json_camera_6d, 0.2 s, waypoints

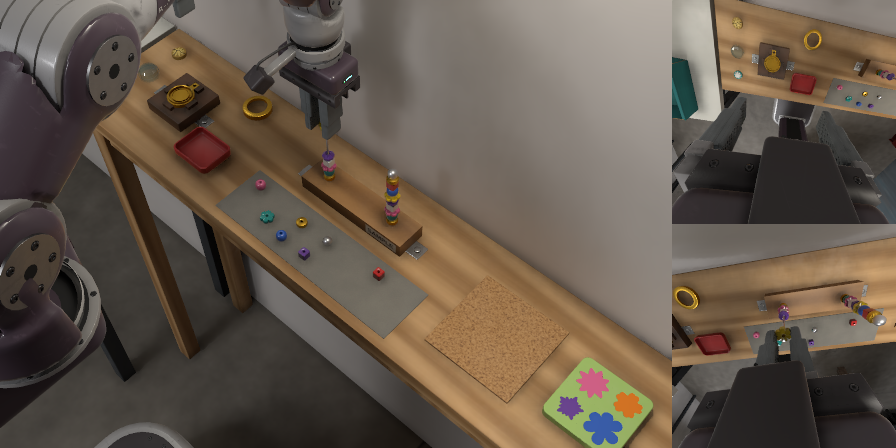R -17 -136 1138, 4 60 80, 75 51 -42, 19. L -238 -316 1145, 4 60 80, 72 53 -44, 94. Base. Camera 976, -5 -60 -80
{"right": {"position": [-0.017, -0.136, 1.138], "rotation": [0.657, -0.621, 0.427, 0.752, 0.507, -0.421], "gripper": 0.019}, "left": {"position": [-0.238, -0.316, 1.145], "rotation": [0.689, -0.598, 0.409, 0.723, 0.534, -0.438], "gripper": 0.094}, "base": [0.000, 0.000, 0.000]}

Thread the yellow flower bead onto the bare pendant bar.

{"right": {"position": [-0.017, -0.133, 1.142], "rotation": [0.657, -0.621, 0.427, 0.752, 0.507, -0.421], "gripper": 0.000}, "left": {"position": [-0.238, -0.316, 1.145], "rotation": [0.689, -0.598, 0.409, 0.723, 0.535, -0.437], "gripper": 0.094}, "base": [0.000, 0.000, 0.000]}
